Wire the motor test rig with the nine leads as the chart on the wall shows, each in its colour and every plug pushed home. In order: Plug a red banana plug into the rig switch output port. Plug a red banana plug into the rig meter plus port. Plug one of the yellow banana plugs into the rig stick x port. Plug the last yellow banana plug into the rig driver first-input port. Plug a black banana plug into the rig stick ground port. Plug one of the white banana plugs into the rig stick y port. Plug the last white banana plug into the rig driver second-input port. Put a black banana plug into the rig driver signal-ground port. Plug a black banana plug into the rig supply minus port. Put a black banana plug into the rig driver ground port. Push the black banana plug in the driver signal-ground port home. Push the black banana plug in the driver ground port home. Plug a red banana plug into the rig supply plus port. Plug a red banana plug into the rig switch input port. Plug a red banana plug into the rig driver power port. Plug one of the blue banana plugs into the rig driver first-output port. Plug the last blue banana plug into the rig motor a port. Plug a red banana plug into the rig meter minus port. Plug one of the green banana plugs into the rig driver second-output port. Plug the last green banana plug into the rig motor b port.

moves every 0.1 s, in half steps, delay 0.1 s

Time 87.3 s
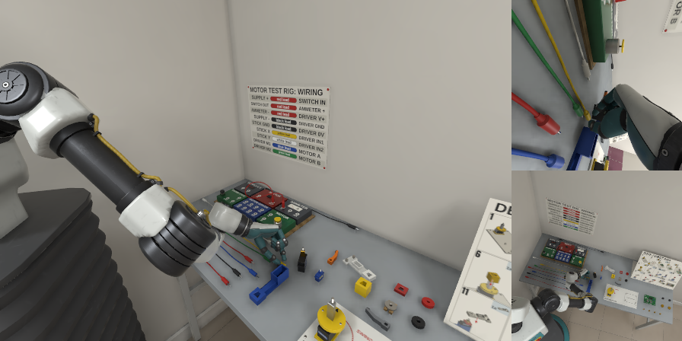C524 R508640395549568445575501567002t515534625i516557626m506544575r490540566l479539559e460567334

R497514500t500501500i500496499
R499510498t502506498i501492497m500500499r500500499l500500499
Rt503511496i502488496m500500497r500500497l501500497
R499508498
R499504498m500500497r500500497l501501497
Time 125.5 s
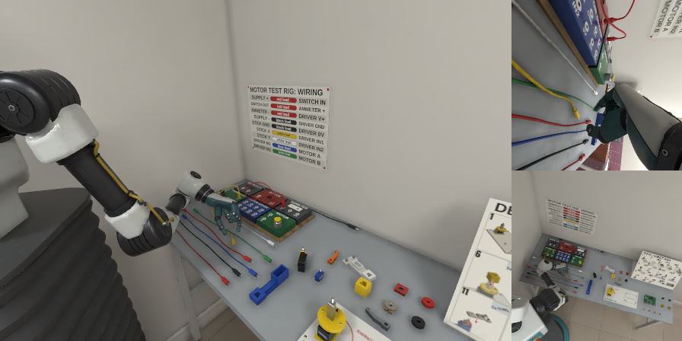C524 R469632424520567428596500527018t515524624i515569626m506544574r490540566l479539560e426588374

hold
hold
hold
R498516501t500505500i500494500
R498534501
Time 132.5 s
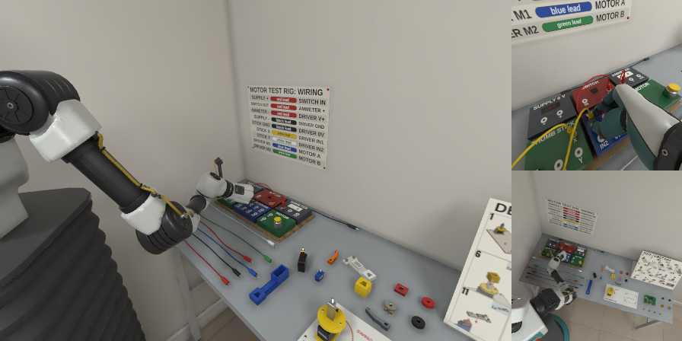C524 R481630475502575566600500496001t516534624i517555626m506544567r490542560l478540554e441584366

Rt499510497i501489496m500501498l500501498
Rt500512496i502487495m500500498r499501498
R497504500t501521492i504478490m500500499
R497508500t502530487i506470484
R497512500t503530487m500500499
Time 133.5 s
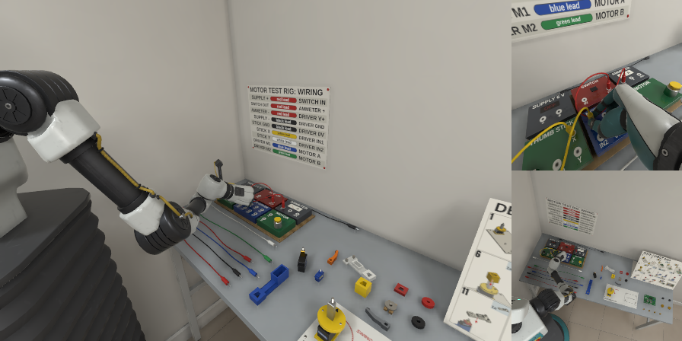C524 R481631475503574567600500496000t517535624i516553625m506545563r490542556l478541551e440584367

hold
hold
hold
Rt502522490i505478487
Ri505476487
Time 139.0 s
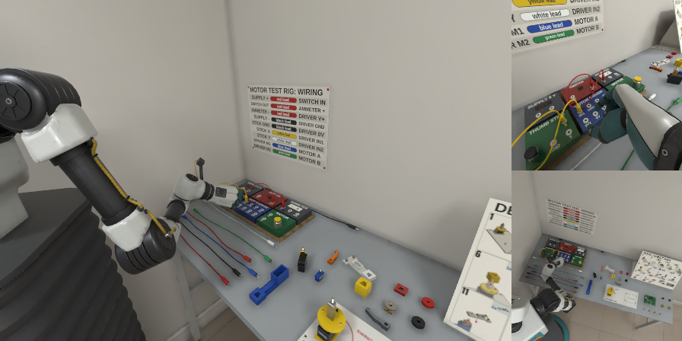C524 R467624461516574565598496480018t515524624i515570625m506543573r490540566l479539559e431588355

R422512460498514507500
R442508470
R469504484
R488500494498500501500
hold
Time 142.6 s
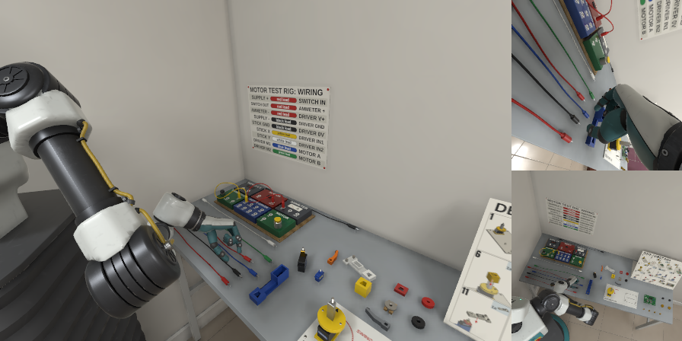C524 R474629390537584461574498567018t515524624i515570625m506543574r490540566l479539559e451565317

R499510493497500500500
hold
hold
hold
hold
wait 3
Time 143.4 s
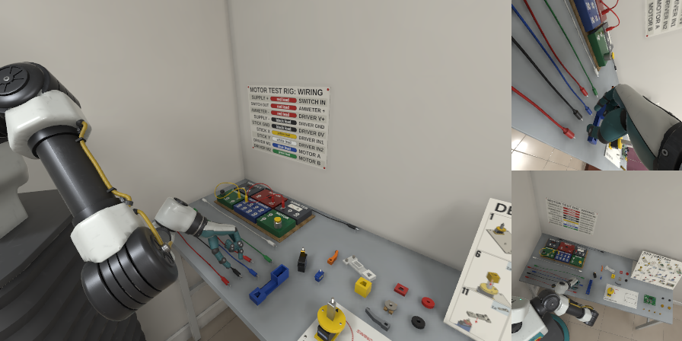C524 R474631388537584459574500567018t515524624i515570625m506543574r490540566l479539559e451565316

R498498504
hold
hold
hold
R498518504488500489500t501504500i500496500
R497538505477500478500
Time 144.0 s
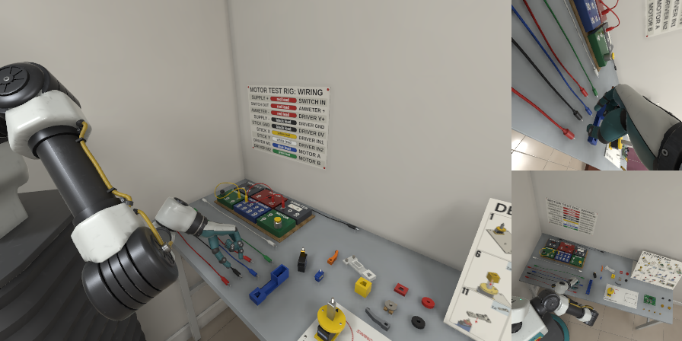C524 R474632388537583459574500567018t515524624i515570625m506543574r490540566l479539559e451565316

R491548508470500473500t500504500i500496500
R491542508471500474500t500504500i500496500
R494534505482500484500i500496500
R497526503492500493500t500504500i500496500
R500516500t500503500i500495500
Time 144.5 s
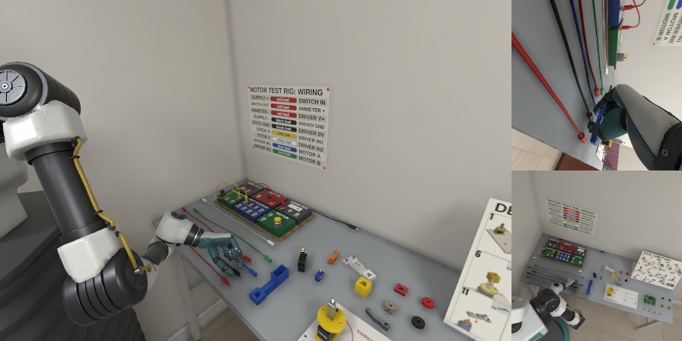C524 R474642389551565444574500567007t515531624i516563625m506543574r490540566l479539559e431581325

R498512501t499504500i500495500
Rt501504500i501495500
Rt501504500i501494500
R499504498t501504500i501493500
R499500498t500504500i501492499
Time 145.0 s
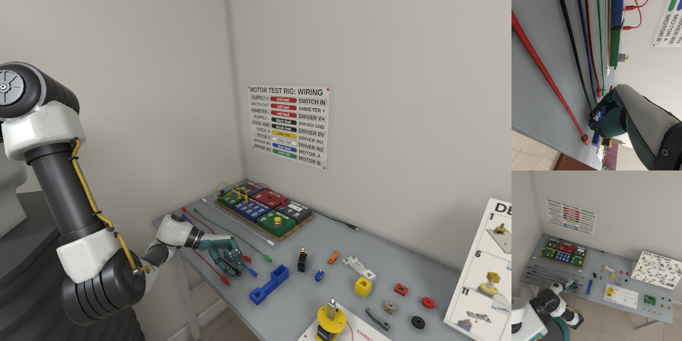C524 R474642389552565444574499567002t515535624i515560627m506543574r490540566l479539559e431582326

Rt500502499i501494498
Rt501506498i502490497m500500499r500501499l500500499
Rt501509497i502488496m500500497r500500497l501500497
hold
Rt501509497i502488496m500500497r500500497
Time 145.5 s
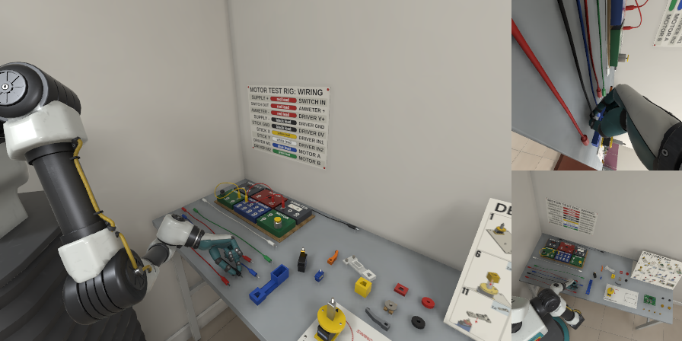C524 R474642389551565444574499567000t515536624i516558626m506543572r490540564l479539557e431581325

R496486498500500500500m500500497r500500497l500500498
R496458498501500494500m500500497l500500498
R497422503503500487500t501507498i501490497m500500497r500500497l500500498
R495396504506498479500t501505499i501494498m500500497l500501498
R493384508510498474500t501506499i501493498r499501498
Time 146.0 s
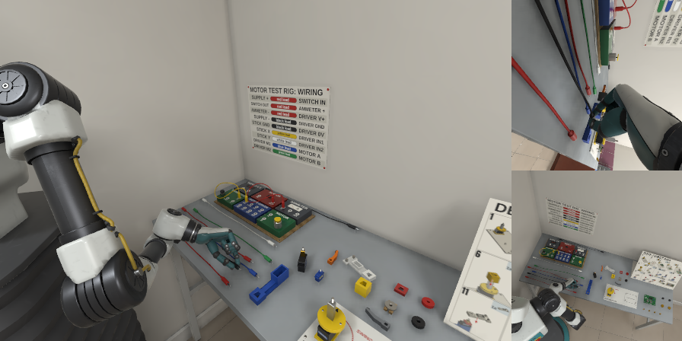C524 R474630389556563446574493567000t515535624i516557626m506544567r491540560l479540554e433579322

R494378512511496473500t501508498i501492498m500501498
R495378522514496473500t501510497i501492497r500501499l500501499
R495380529514496473500t501510497i502490497m500501498r500501499
R495384535514496473500t501511497l500501499
R496382539514496473500t501510497m500500498r500501498l500501499
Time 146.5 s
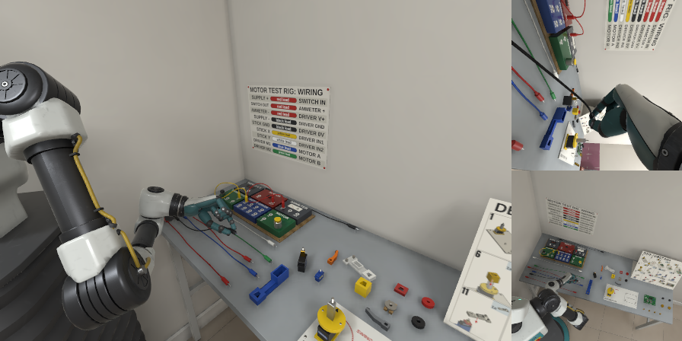C524 R474604394569556454568472568000t515536624i516557626m506545565r490541558l478541553e436577321

R496382539517496473500
R494384538517494473500
R494386538517494473500r500501499l500500499
R494384541517494473500
R496386539518494475500t501508498
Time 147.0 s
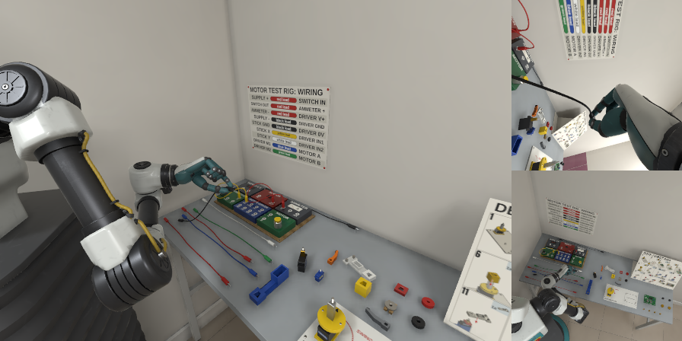C524 R474576403582545465556448564000t515536624i516557626m506545563r490542556l478542551e442578329

R494386538518492475500t501506498i500493497m500500501r500500501l501499501
R494384533519492472500t501505499i500494498m500499502r500499502l501499502
R493384529519494472500t501506498m500499503r500499503l501499503
R493382523519496472500m500499503
R491382518518496475500r500500502
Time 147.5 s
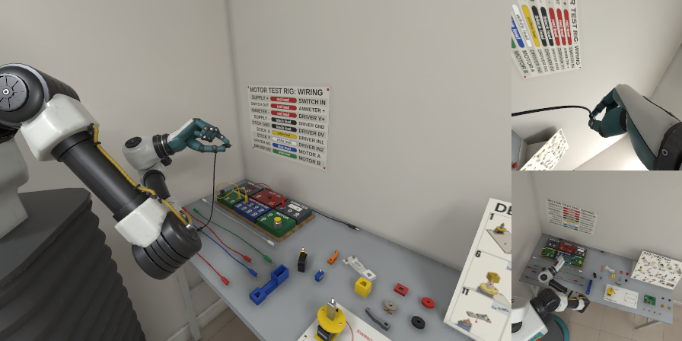C524 R473545412593529476538427556000t515535625i516557626m506544566r490542559l479541554e455575345

R492416512519496485500
R493480508520496499500
R494540505521496516500
R491570508520496528500
R487576513522494534500
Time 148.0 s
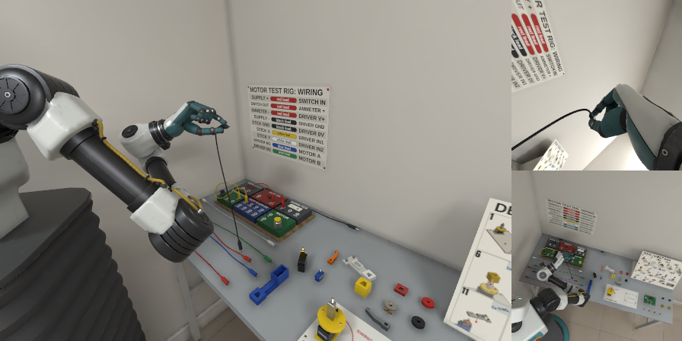C524 R473540414593533483537419546000t515535624i516557626m506544567r490542560l479541554e457573349

R482572522522492534500
R478566530522492534500
R473560537522492534500
R475544533518492529500
R484522518
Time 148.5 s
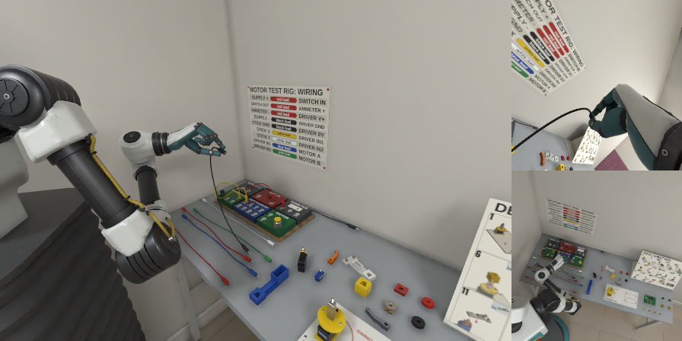C524 R468559421579561498558425533000t515535624i516557626m506544567r490542560l479541554e436586348

R492504506504498505500
R498498501
hold
R495500504501500502500
R484516518510496512500
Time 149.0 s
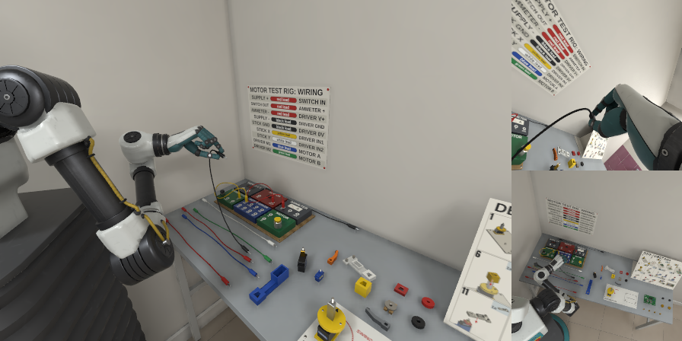C524 R467560422578563500559426532000t515535624i516557626m506544567r490542560l479541554e435586348

R474536534517494525500
R465550546522492531500
R465554552524492532500
R467554555526492533500
R472556561526492533500
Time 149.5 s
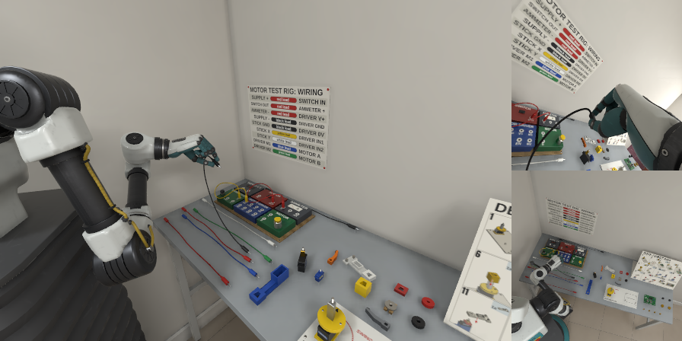C524 R460571432563576515572436525000t515535624i516557626m506544567r490542560l479541554e424590350

R478556569526492533500t501507498m500500501l500499501
R483558578526494533500i501495498
R492556589528496531500i501494498
R498554597529496530500t501508498i501493498
R505552599529498530500i501492498m500500499r499500499l500501499
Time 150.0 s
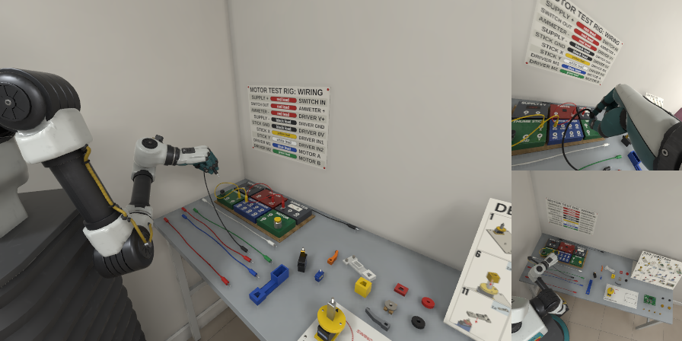C524 R456585451540584536587453515000t515536624i516557626m506544568r490542560l478540555e420591356

R508550599529498530500t502509497i502491497m500501498r499500498l500501498
R509550598528500531500t502510497i502490497m500500497r500501498
R508552593528500531500m500500497r500501498l501501498
R507560585526500536500m500500497r500501498
R506572572523500535500m500501498l500501498
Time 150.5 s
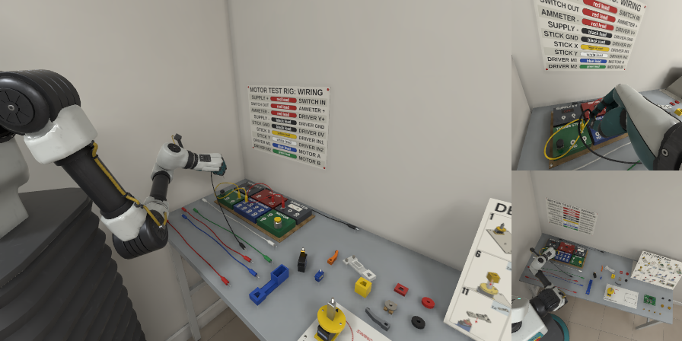C524 R458599475518581556596474507000t515536624i516557626m506544565r490542558l478541553e425589368

R506586552520500535500
R505596532515500531500
R503588513509500524500
R501568502501500514500
R497536497
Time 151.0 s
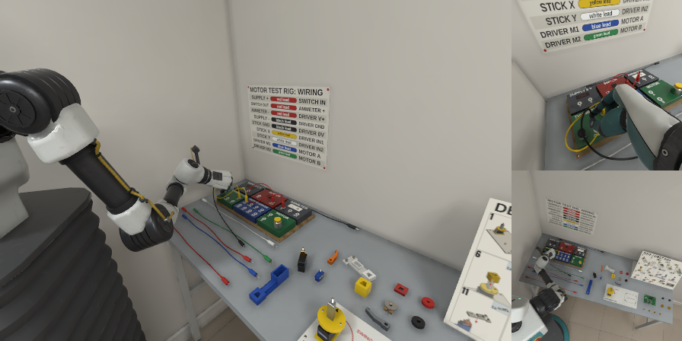C524 R459621486498575566600500504000t515536624i516557626m506545563r490543556l478542551e426588373

R497512497t501507498i500492498
Rt501505498i500494498m500499502r500500501l501499502
R499498498m500499503r500499502
Rm500499503r500499503l501499503
Rt501506499m500500502
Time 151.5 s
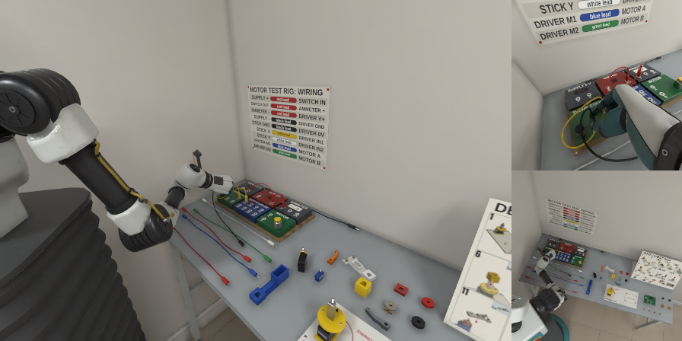C524 R459624485497575566600500504000t515535624i516557626m506544566r490542558l479541553e426588373

hold
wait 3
R499496498
hold
hold
R500506497t501508498m500500501
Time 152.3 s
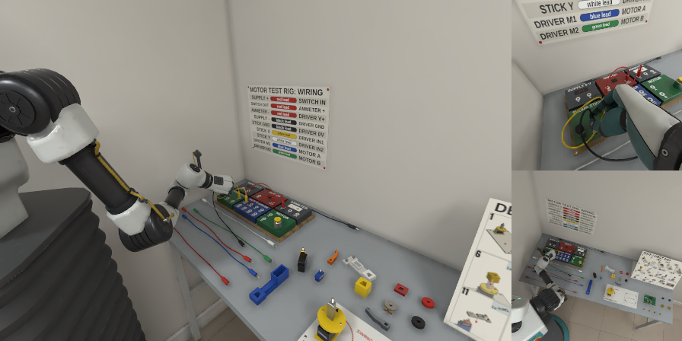C524 R459623485497575566600500504000t515535625i516557626m507544567r490542560l479541554e426588373

R502514496502500499500i501493498
R502518496m500500499
R499516498r500500499l500500499
R497512500
R497508500
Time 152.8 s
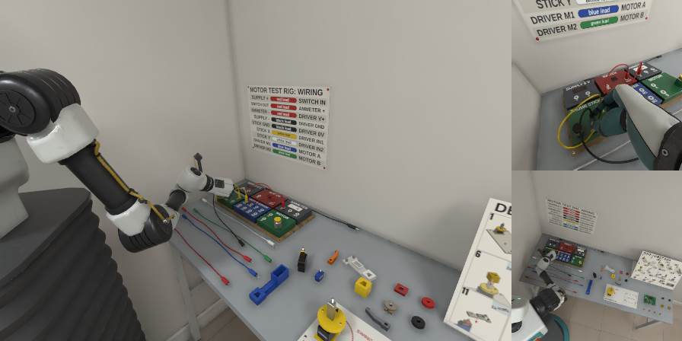C524 R459627485497575566600500504000t515536625i516558626m507544567r490542560l479541554e426588372

R499508498t500506498i501490497
R499508498
hold
Rt500508498
Rt501510497i502490496m500500499r500501499
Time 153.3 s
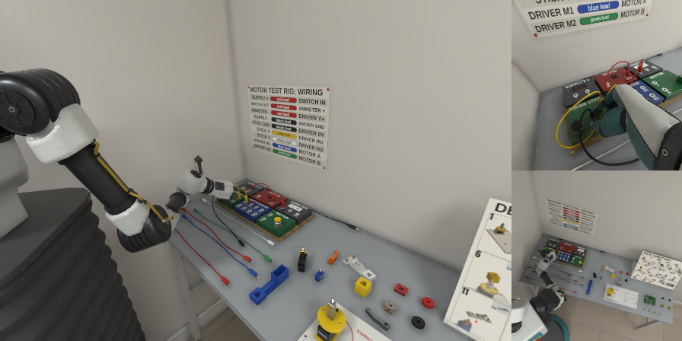C524 R459629485497575566600500504000t515535625i516556626m507544566r490542559l478541553e426588373

Rt501511497i502489496m500501498r500501498l500501499
Rt501512496i502487495l500501498
Rt501520493i503480492l500500499
R499502498t503530487i506471486
R499504498t503528488m500500499
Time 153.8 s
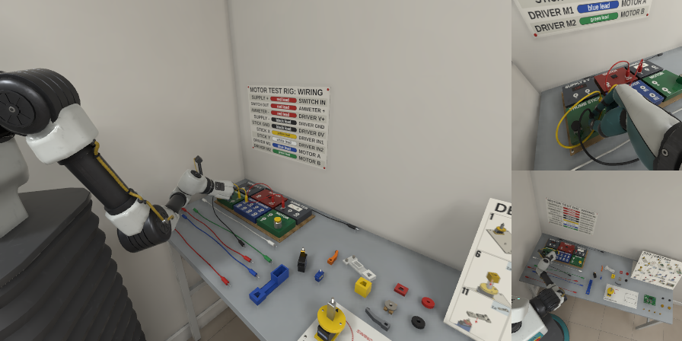C524 R459629485497575566600500504000t515538624i522552625m507545564r490543557l478541552e425588372

R498502501t505521490i500480489r500500499l500501499
R498502501t508521490i503480488
Rt509522490i504479488
R499500498t510520490
Rt509515492i503488492m500500499
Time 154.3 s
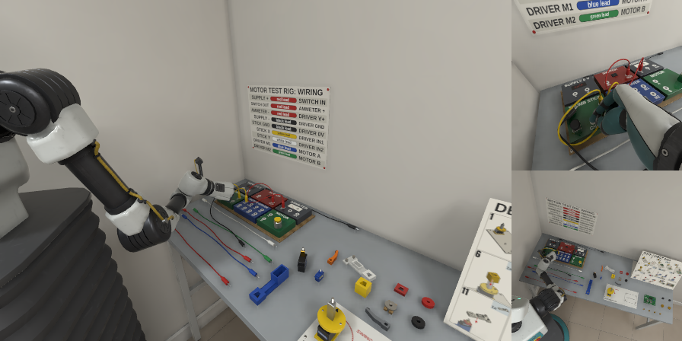C524 R459631485497575566600500505000t509551619i519538619m507545563r490542556l478542551e425588373

Rt509515492r499501500
hold
R497496500i502489493
hold
hold
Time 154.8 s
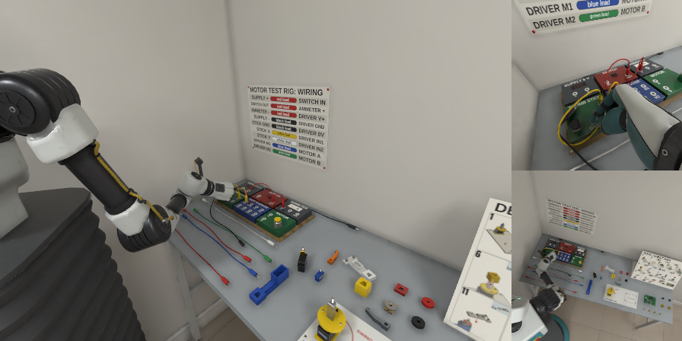C524 R459631485497575566600500504000t509551618i519537618m507545563r489543556l478542551e425588373

R498472488500500497500t508511495i502492495m500500501
R500450474499500493500t507496501i499508502m500500502r500500502l501498503
R505442458489498486500t506479505i496525506m500500506r500499505l501498506
R509452447478494482500t506474506i496531507m500499507r501498506l501498507
R512466442468492479500t505475506i496529507m500500506
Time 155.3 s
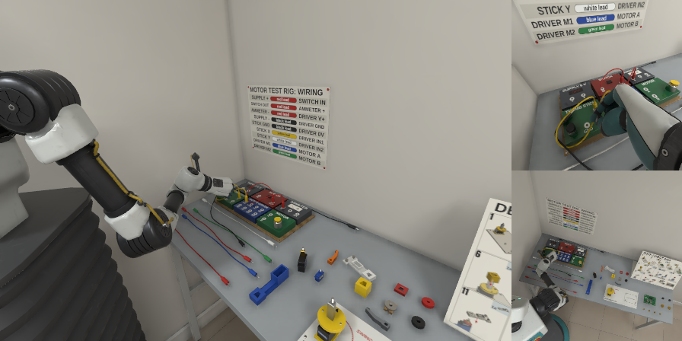C524 R460623479501578563600494505000t508547619i519543619m507545567r490542560l478540555e427588368

R514480440464490480500t506484503m500500504r500500503l501499503
R513492443463490483500r500500502
R513496446465490485500t501498500m499500502r500500502l500500501
R515500445463490486500
R514500447463490486500m500499501r500499501
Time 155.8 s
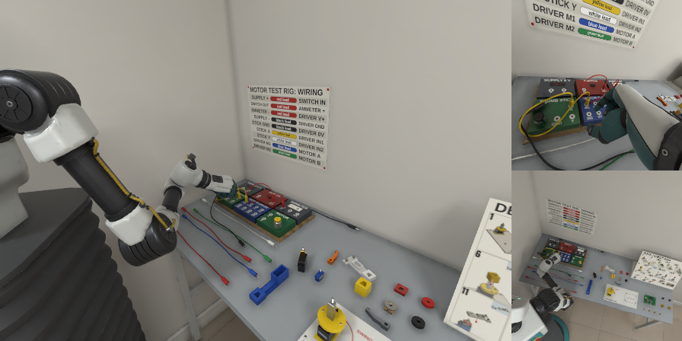C524 R464620464510592538597483517018t515524624i515569625m506545573r490541564l479539559e432588361

R514504447462490487500m500499501r500499501
R514504447462490487500
R514504447461490490500m500500501
R514504447461488490500
R513504449461488490500
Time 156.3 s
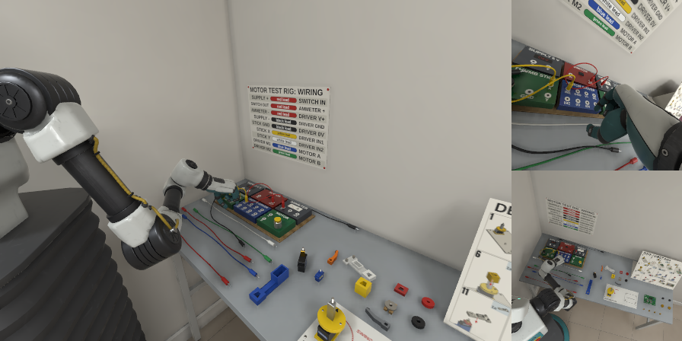C524 R468622450517598509593481532018t515524624i515569625m506544574r490540566l479539560e436586358

R514506447461488490500
R514508447461490490500
R514508447462490492500
R513508449461490493500
R513508449461488493500
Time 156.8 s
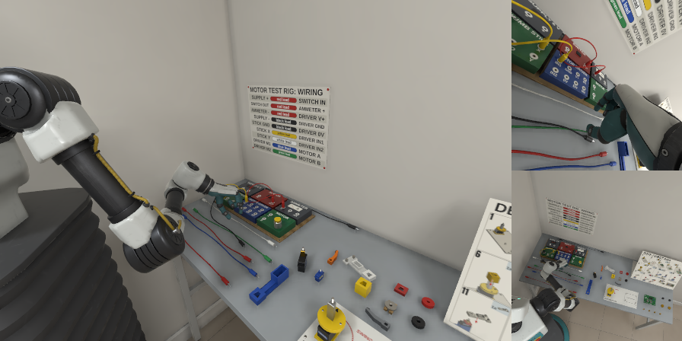C524 R472624436525595479588487546018t515524624i515569625m506544574r490540566l479539560e439585354

R516512446461488496500
R516518443463490496500
R514528450472494497500
R508534462483498498500
R503524482
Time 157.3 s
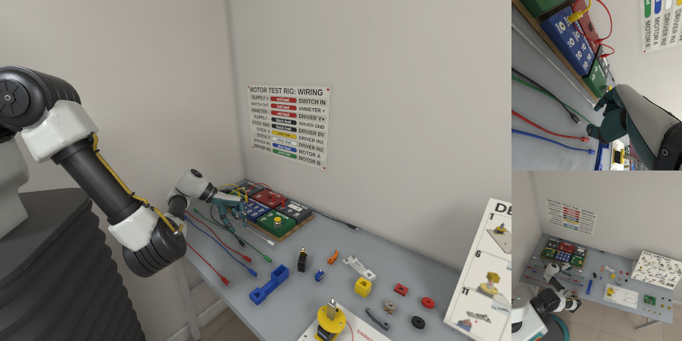C524 R476629422530584456584499555018t515524624i515569625m506544574r490540566l479539560e441584350

hold
R498498501
hold
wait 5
R497498503
hold
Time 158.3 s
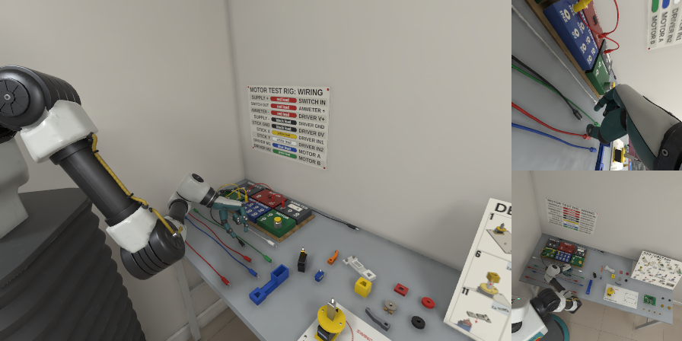C524 R477631421530584454584500554018t515524624i515569625m506544574r490540566l479539560e441584349

R497498503
hold
hold
R498514504485502491500t500504500i500495500
R498532507473502483500
R495542509465502479500t500504500i500495500
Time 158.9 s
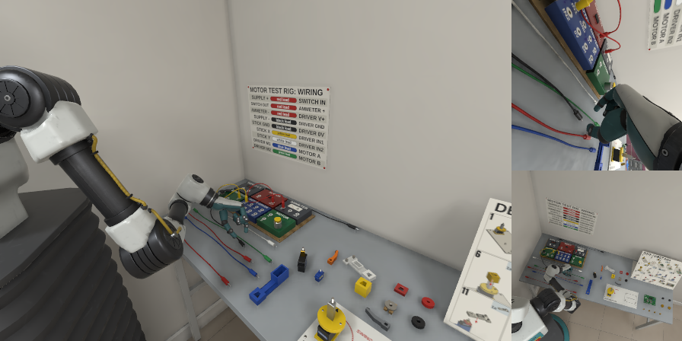C524 R477633421532580450584500554015t515526624i515567625m506544574r490540566l479539560e439585351

R493540508468502479500t500504500i500495500
R494532505479502486500i500495500
R496522501t499503500i500495500
R500512500t500503500i501495500
R499508498t500504500i501495500
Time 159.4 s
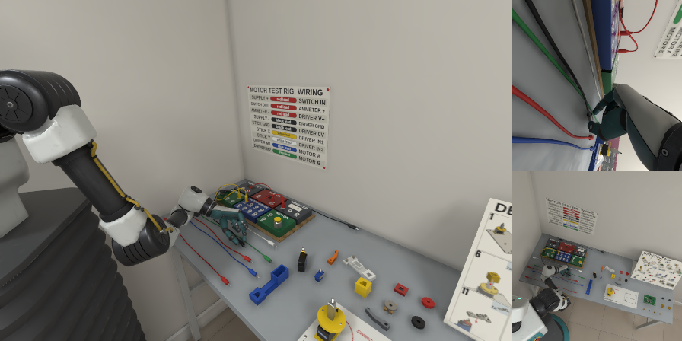C524 R476641422539565435585500552006t515531624i516560626m506544574r490540566l479539560e427589363

Rt500504500i501495500
Rt500504500i500495500
Rt500501500i500497499
Rt501506498i501493497m500500498r500500499l500500499
Rt501508498i502491497m500500497r500500497l501500497
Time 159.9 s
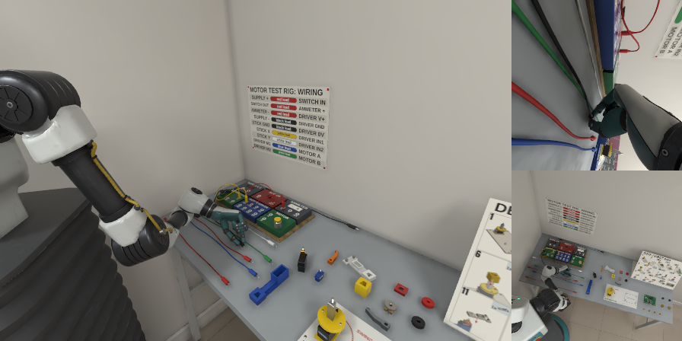C524 R476642422539566436585500553001t515534624i516556626m506544574r490540565l478539559e427589363

Rm500500497
Rt501508498i501491497m500500497r500500497l501501497
R495496497i501490497m500500497r500500497l501500498
R489490493m500500497l500500498
R485492491m500500497r500500497l500500498
